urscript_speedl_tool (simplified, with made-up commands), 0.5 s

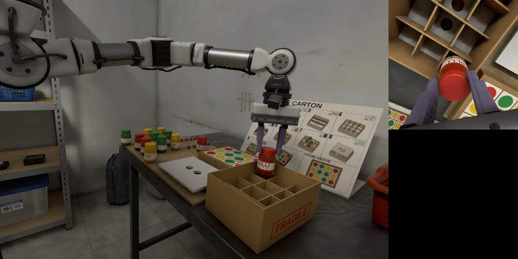R 215 158 512, 0 100 0, -98 0 19, 40. Base. Camera 302, 1 22 98, 100 -6 0

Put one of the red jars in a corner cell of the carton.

speedl(in_tool([-0.006, -0.002, 0.020, 0.00, 0.00, 0.00]), a=5)
rq_move(185)
set_base([0.000, 0.000, 0.000])
